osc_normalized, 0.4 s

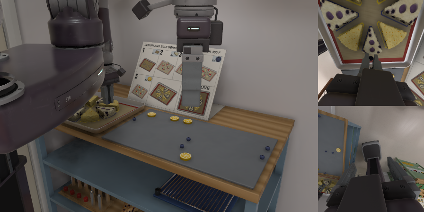R 347 -33 325, 0 0 -100, 0 -100 0, 94. L 15 544 75, 1 -1 -100, 66 75 0, 14. Base. Camera 342 -503 480, -10 92 -37, 99 11 -1

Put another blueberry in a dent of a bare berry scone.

[-0.003, 0.000, 0.001, 0.000, 0.000, 0.000, -1.00, -0.168, 0.099, -0.006, 0.006, -0.003, -0.014, 0.75, 0.000, 0.000, 0.000]
